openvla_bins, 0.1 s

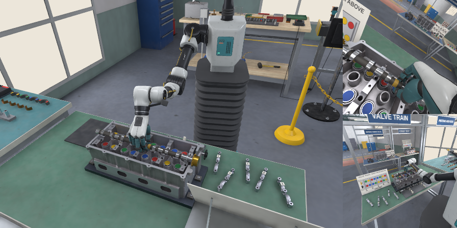R -104 139 1000, 18 83 53, -32 56 -77, 14, tips 17 35 124, 20 60 125, 4 68 125, -12 58 121, -28 61 109. Base. Camera 853, -3 -82 -57

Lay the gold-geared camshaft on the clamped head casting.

128 128 128 128 128 128 0 128 128 128 128 128 128 128 128 128 128 128 128 128 128 128 128 128 128
